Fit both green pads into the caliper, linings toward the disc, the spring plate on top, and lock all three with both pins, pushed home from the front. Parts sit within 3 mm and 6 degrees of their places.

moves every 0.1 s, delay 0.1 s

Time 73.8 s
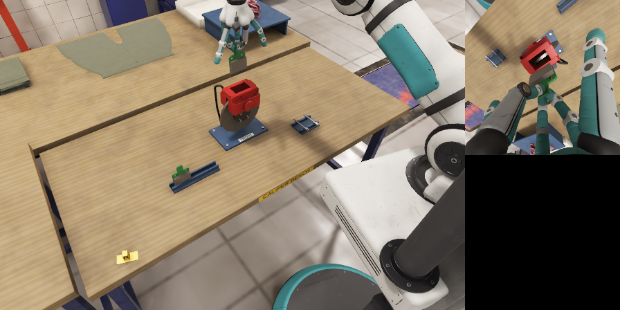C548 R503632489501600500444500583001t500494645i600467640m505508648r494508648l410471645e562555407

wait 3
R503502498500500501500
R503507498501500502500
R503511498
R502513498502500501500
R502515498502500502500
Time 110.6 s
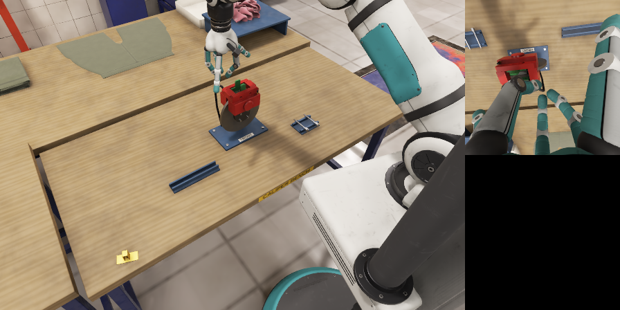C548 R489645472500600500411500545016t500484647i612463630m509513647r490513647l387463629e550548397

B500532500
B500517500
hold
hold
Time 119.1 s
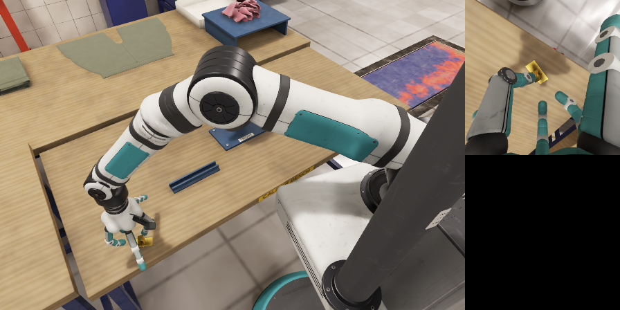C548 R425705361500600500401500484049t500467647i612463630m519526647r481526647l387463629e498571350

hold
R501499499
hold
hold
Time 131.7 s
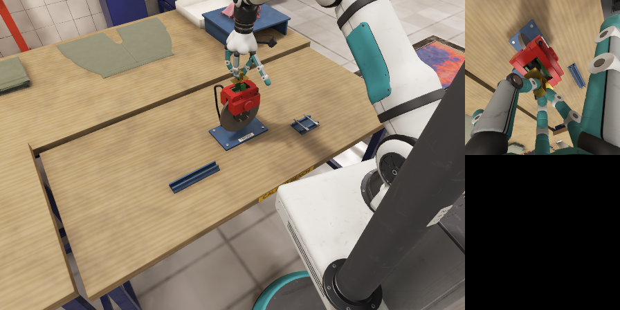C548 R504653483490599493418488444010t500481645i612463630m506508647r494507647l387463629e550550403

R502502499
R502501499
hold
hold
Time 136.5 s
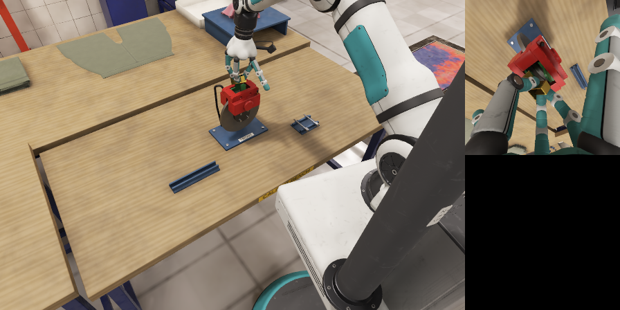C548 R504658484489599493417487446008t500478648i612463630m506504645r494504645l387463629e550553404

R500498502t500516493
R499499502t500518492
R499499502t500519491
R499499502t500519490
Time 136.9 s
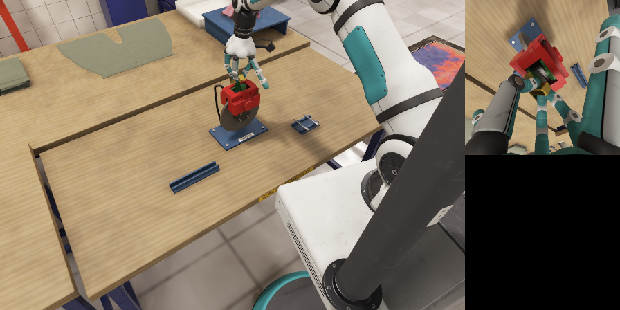C548 R503657485489599493417487446008t500481647i612463630m506506646r494506646l387463629e550554405

R499499502
R499500502500500500500t500517489m492491493r506490493
Rt500516490m492490493
Rt500514490
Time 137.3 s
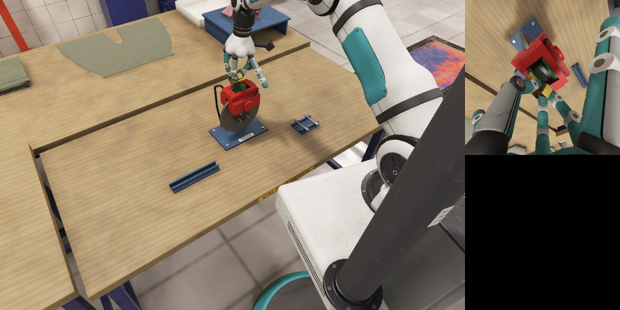C548 R503657486489599492417487446009t500483646i612463630m506508647r495509647l387463629e549555406

Rt500512492
hold
Rt500498502
Rt500497503
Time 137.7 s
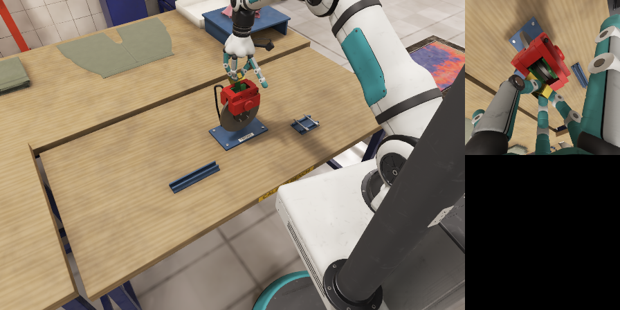C548 R503657486489599492417487446009t500483645i612463630m507508647r495509647l387463629e549555406

R500500501
R500501502t500502500
Rt500507497
R501502501t500512494
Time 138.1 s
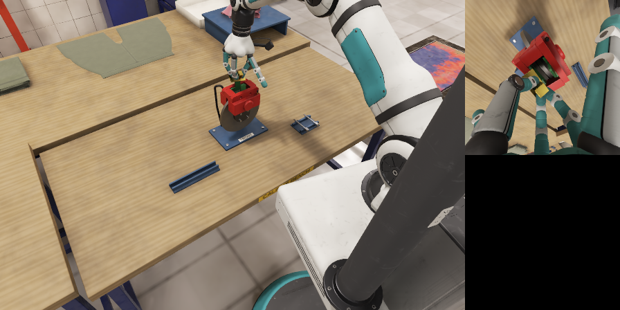C548 R502657487489599493417487446008t500477650i612463630m505503645r494503645l387463629e549556406

R500501501t500515491
R500501501t500516491
R500501501t500517490
R500501501t500520488
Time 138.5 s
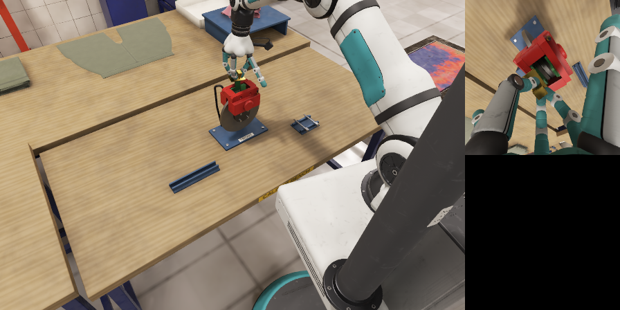C548 R502657488489599492417487446008t500478648i612463630m505504645r494504645l387463629e549557406

R500501501t500521487
R500501501t500522487
R500501501t500520489m494490493r506490493
R500501500t500518491
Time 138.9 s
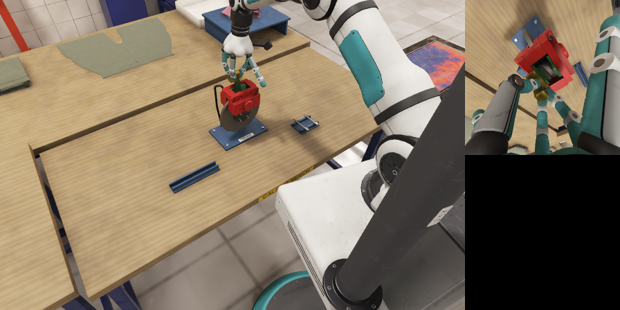C548 R501657489489599493417487446009t500483645i612463630m505508647r494508647l387463629e548558407

R500501500
hold
hold
hold
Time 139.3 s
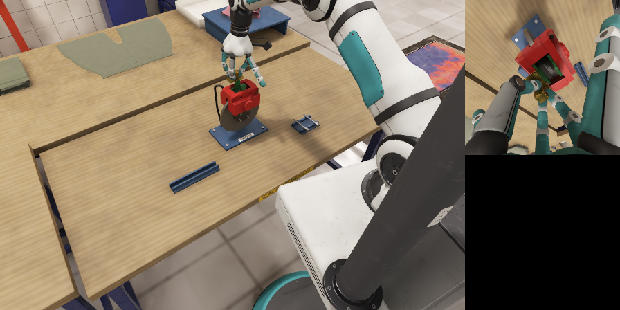C548 R501658489489599493417487446009t500484646i612463630m505509647r493509647l387463629e548558407

R501500499501501500500
R502499498
R503497497501501500500
R503496496501502500500
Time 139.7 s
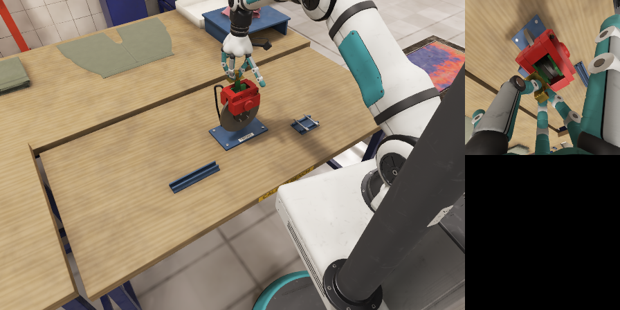C548 R501657489490599493417488446009t500484646i612463630m505509647r493509647l387463629e548558407

R504496496502501501500
R505497495503500502500
R505497495503500502500
R505498495504500502500
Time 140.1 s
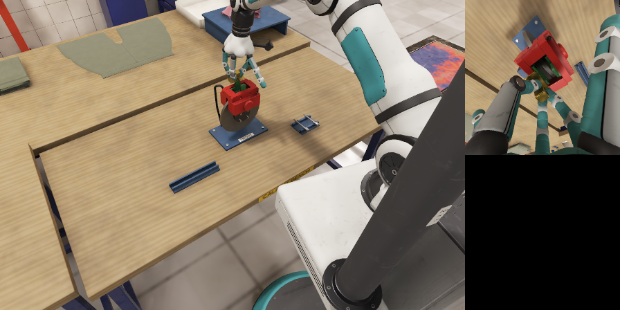C548 R502657488489599496416488447009t500484646i612463630m505509647r493509647l387463629e549554405

R504498495504500503500
R505499494504500503500
R505498495504500503500
R505499495504500502500
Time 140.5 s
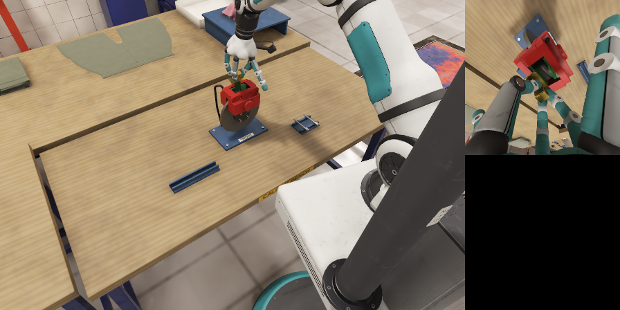C548 R503656486485599502416488446009t500484646i612463630m505509647r493509647l387463629e551548402

R504499495503500502500
R504500495502500502500
R504500496
R503500497
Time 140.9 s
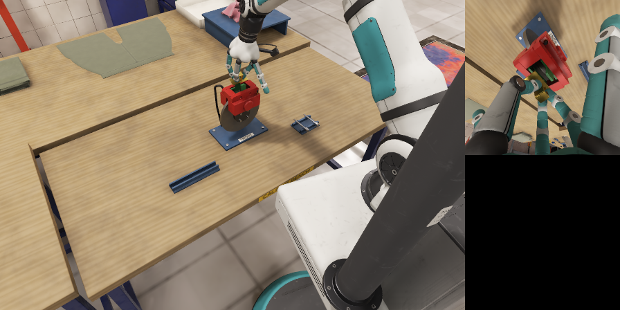C548 R505657484482598506417488446009t500484646i612463630m505509647r493509647l387463629e553545399

R502500499501500500500
R501499499
hold
hold
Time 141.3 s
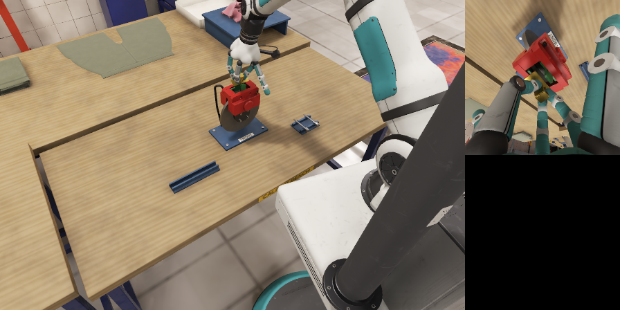C548 R505657484482598507417489446009t500484646i612463630m505509647r493509647l387463629e553544399

R502499499
R502499499499500499500
R503500498499499499500
R503500498499499499500
R503500498499499499500
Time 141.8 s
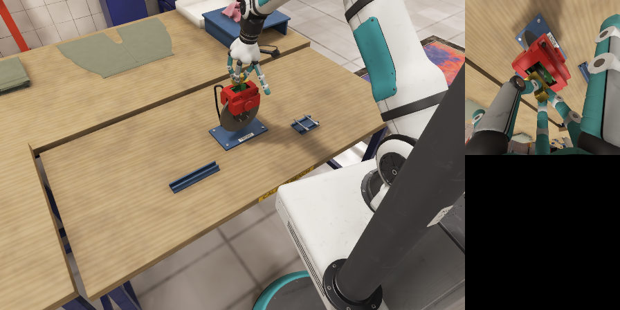C548 R505657483483598506417489445009t500484646i612463630m505509647r493509647l387463629e553544399

R502500498499499499500
R502501498
R502501499
R502501499
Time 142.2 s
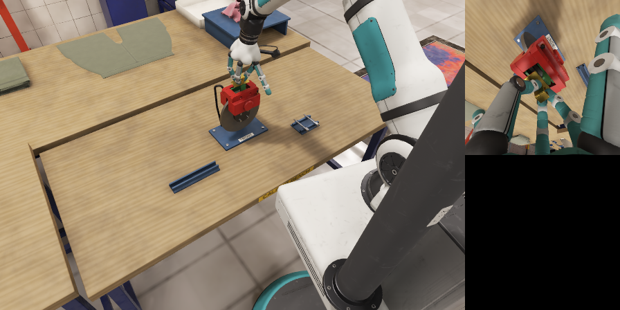C548 R506658483484599505417489445009t500484646i612463630m505509647r493509647l387463629e553545399

R502501499
R502502499
hold
R501501499
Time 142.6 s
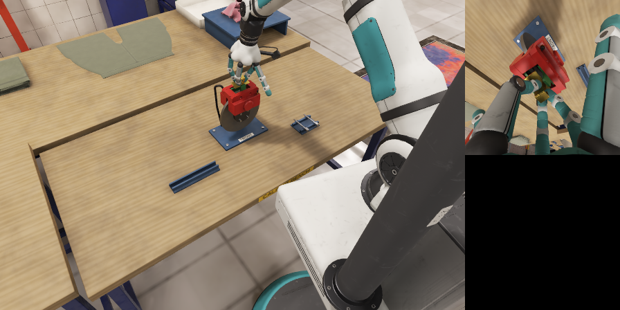C548 R506659483484599505417489445009t500484646i612463630m505509647r493509647l387463629e553545399

R501501499
R501501499
hold
hold
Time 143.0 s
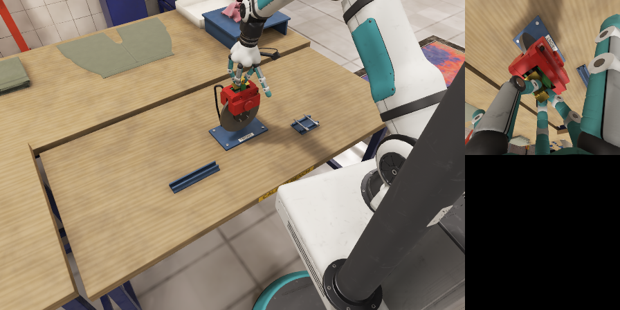C548 R506660483484599505417489445009t500484646i612463630m505509647r493509647l387463629e552545400

R501499500500500499500
R501499500499500498500
R501499500499500497500
R501499500499500497500
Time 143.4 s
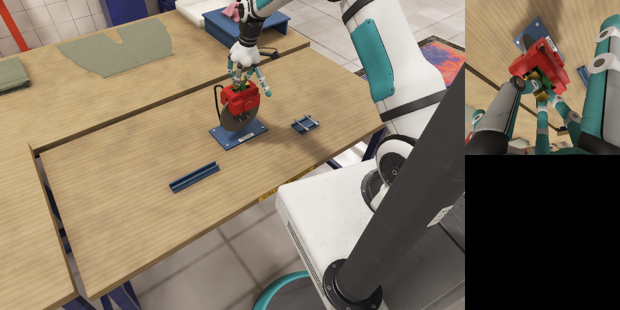C548 R506660483486599504417490445009t500484646i612463630m505509647r493509647l387463629e552546400

R501499500498500497500
R501500499498500498500
R501501500498500498500
R501500500498500498500
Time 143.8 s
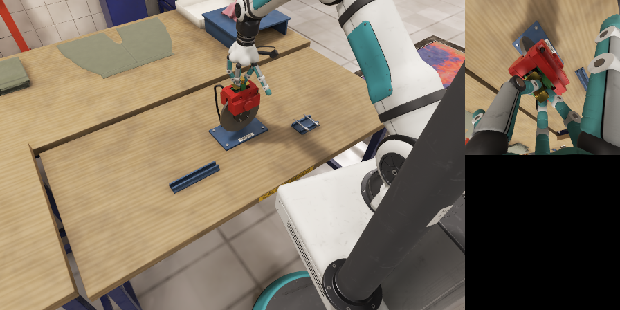C548 R506660483490599502417492445009t500484646i612463630m505509647r493509647l387463629e551548401

R501501500497500498500
R501501500497500498500
R501502500497500498500
R500502500498500498500
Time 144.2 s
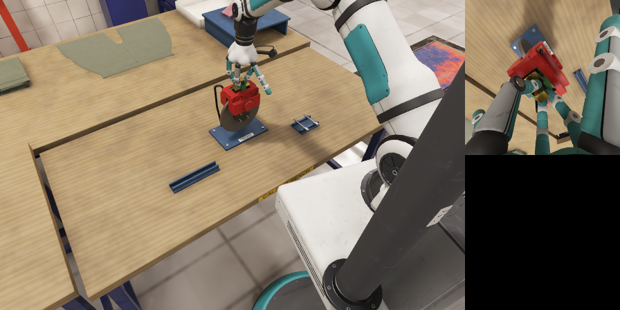C548 R506661483493600497417493445009t500484646i612463630m505509647r493509647l387463629e550551403

R501502500498500499500
R501501500
hold
R501499499500500500500
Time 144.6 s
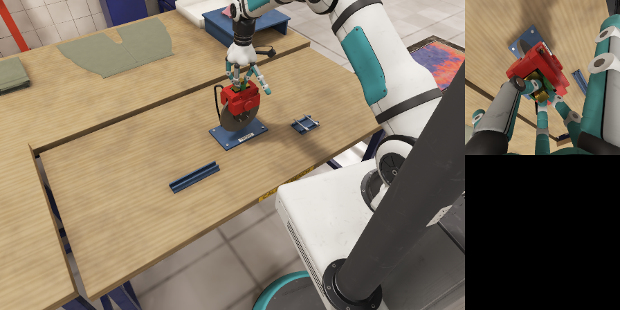C548 R506662484495600495416493446009t500484646i612463630m505509647r493509647l387463629e549553404

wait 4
R501500499
R501501498
R501501498
R502501499
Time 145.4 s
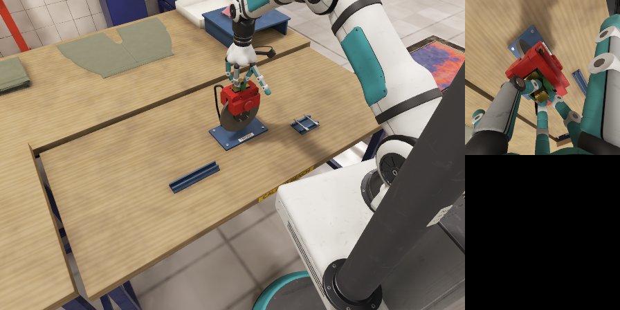C548 R505663483495600495416493446010t500484646i612463630m505509647r493509647l387463629e548554404

hold
R502501499
hold
R501501499
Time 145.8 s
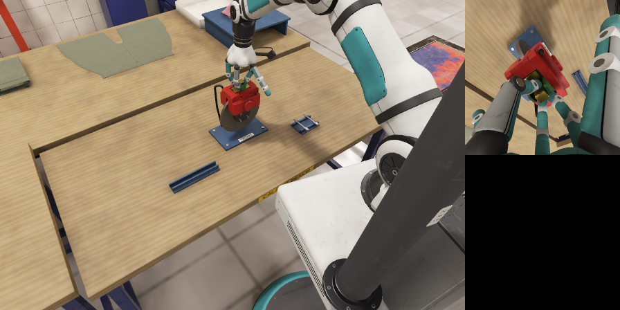C548 R506664483495600495416493446010t500484646i612463630m505509647r493509647l387463629e548554405

hold
R502501499
hold
R502500499
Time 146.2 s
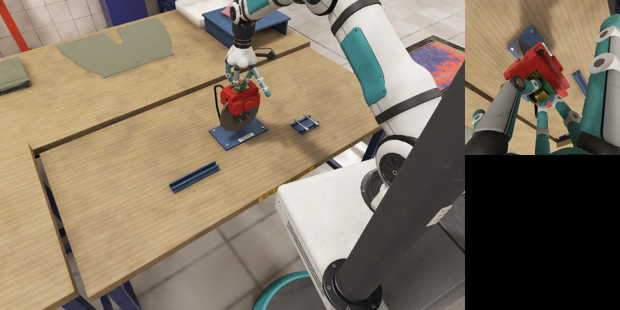C548 R506664483495600495416493446010t500484646i612463630m505509647r493509647l387463629e548554405

hold
hold
R501499499
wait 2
R501500499
hold
R502501499
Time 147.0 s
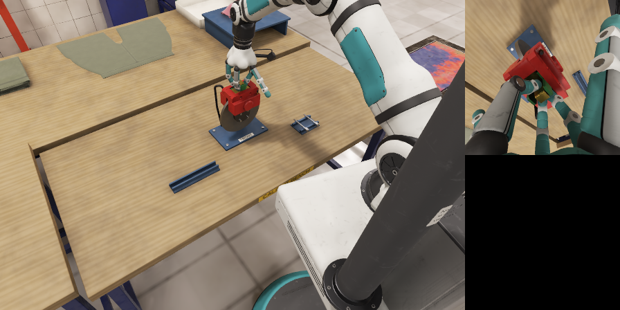C548 R506665483495600495416493445010t500484646i612463630m505509647r493509647l387463629e548554405

R502502499
R501502500498500499500
R501502500497500498500
R501501500497500498500
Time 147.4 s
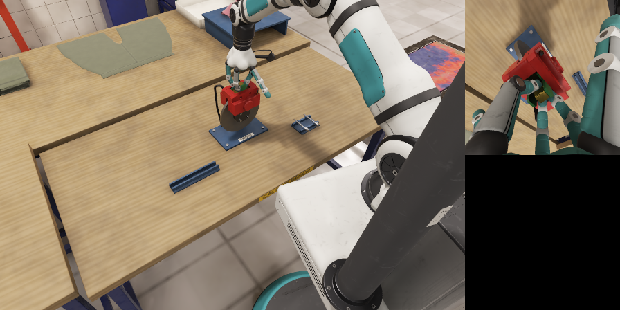C548 R506666483496600493416493446010t500484646i612463630m505509647r493509647l387463629e548556406

R501500499498500498500
R501500499498500498500
R501500500497500499500
R501500500497500499500
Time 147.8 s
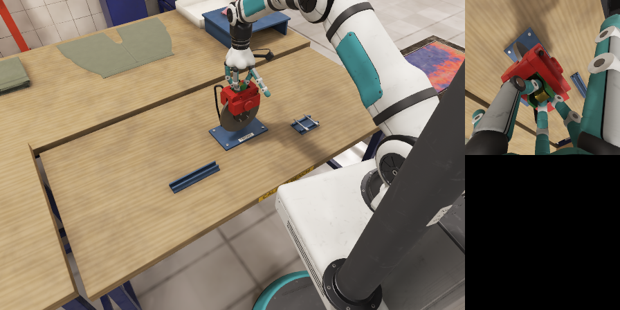C548 R505667483499599490416493446009t500484646i612463630m505509647r493509647l387463629e547559407

hold
hold
R501499499
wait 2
Rt500490500m504505501r496505501
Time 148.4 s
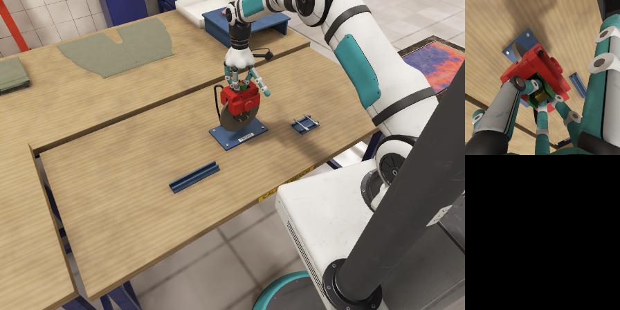C548 R505667484500599488416493446009t500484646i612463630m505509647r493509647l387463629e546561408

Rt500492498
Rt500492498m504505500r497505500
Rt500495500m504505501
Rt500500501m506505501
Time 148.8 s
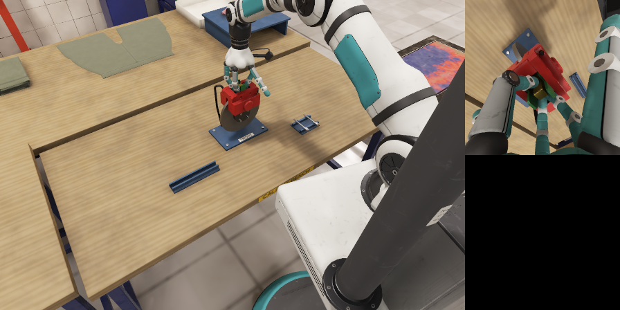C548 R505667484500599488416493446020t500475644i612463630m506512646r491513647l387463629e546561408

Rt500503502m506504503r500500501
Rt500506501m506502503
Rt500503501m503498502r501498501
Rm501495501r501497500
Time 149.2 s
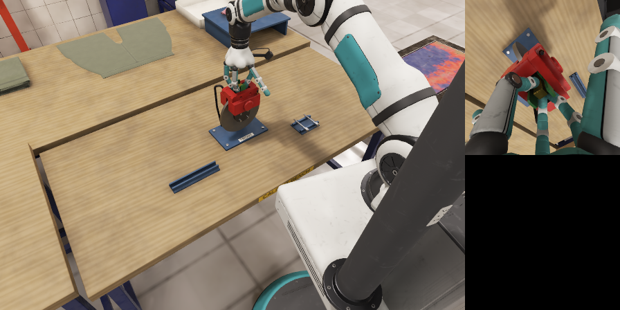C548 R505667484500599488416493446020t500478646i612463630m508513647r491514648l387463629e546561408

Rt500499500m500494500
Rm501495500r500499499
Rm503497501r499501500
Rm504501501r499502499
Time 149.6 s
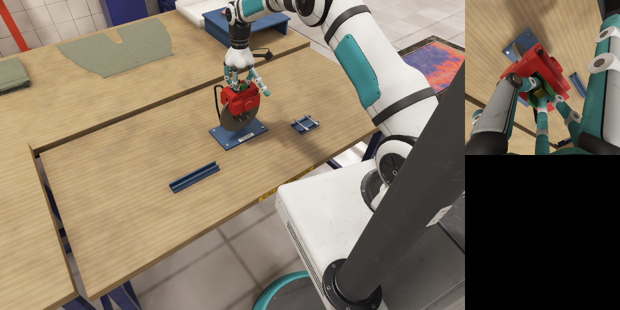C548 R505667484500599487416493446016t500478646i612463630m506509647r491512647l387463629e546561408

R502498499m505504501r500501500
R502496499r500501500
R502493499m504504500
R502491499m504505501
R501490499
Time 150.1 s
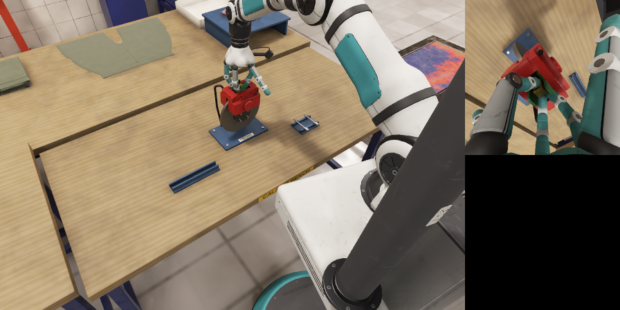C548 R505665484500599488416493446020t500478646i612463630m509513647r491513647l387463629e546560408

R501490499m501501501
R501491500m498498500
R501491500501500500500t500499500m498497499
R501491499502500500500t500498500
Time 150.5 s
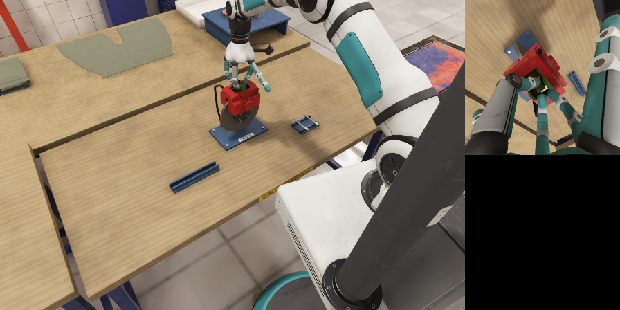C548 R505662484500599488416493446021t500478646i612463630m510515648r491513647l387463629e547559407

R501491499502500501500
R502491499502500501500
R502492499502500500500
R501493499502500500500
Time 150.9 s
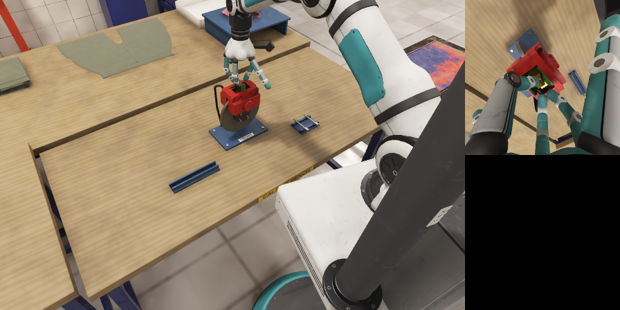C548 R505658484499600491416494446021t500476646i612463630m509513647r491513647l387463629e547556405

R501495499
hold
hold
hold
R503494500502503501500
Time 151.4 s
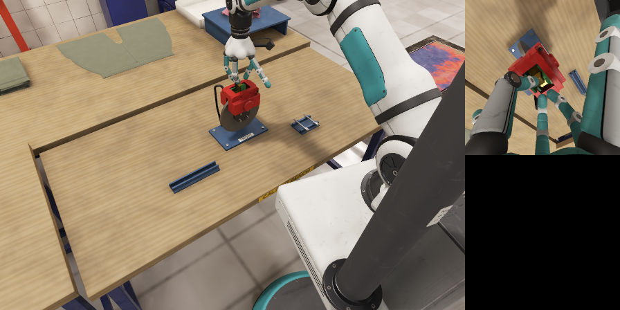C548 R505657484499600492416495446021t500476646i612463630m509513647r491513647l387463629e548554404

R505490500503506501500
R508485500504509500500
R509483501505511500500
R509481502506512500500
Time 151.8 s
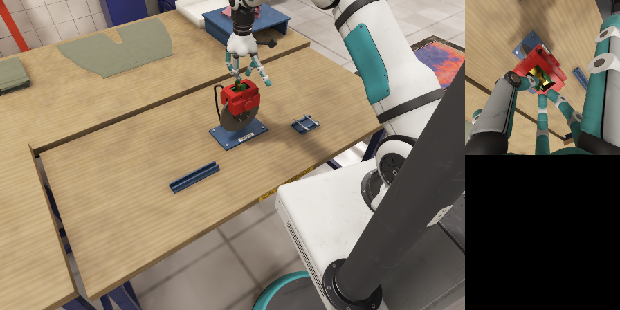C548 R507653484498600497411497454021t500476646i612463630m509513647r491513647l387463629e549550402

R508482502505511500500
R506486501504509500500
R505490500503506500500
hold
